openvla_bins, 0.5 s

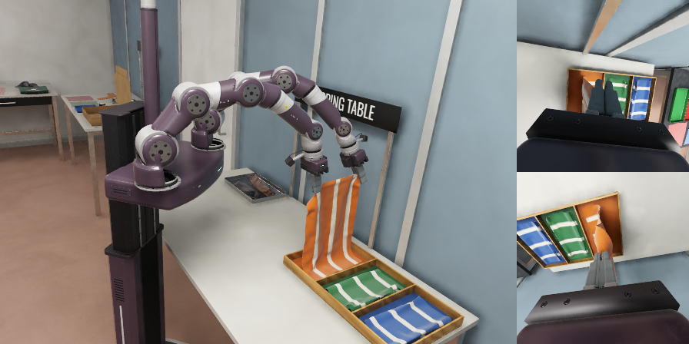R 204 59 1384, 14 89 43, -50 -32 81, 2. L 395 28 1498, 40 86 31, 46 11 -88, 6. Base. Camera 885, 6 -93 -36

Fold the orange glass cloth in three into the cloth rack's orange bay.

124 132 137 128 127 130 0 124 130 136 130 126 129 5 128 128 128
